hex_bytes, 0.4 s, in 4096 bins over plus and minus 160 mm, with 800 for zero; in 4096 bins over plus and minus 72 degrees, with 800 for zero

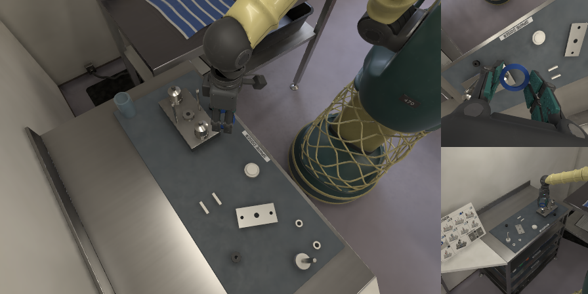R 18 558 348, 0 100 0, -17 0 -99, 52. Camera 755, 1 90 43, 100 -2 0

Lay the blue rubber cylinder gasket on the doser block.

5CB6917D17FA80A63F90E
